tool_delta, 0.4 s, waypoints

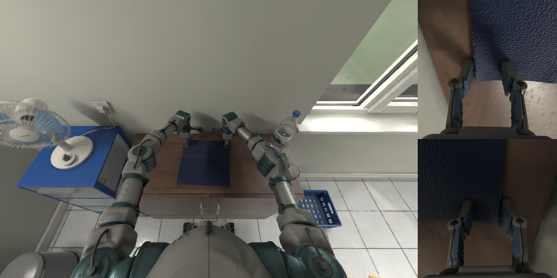R 109 841 554, 0 100 -3, 3 3 100, 41. L -137 842 565, 0 100 -3, -4 -3 -100, 41. Base. Head 0 55. Camera 1658, 0 82 57, 100 0 0

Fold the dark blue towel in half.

R499494505501500501485 L500506505500500500483 B500500500 E501500
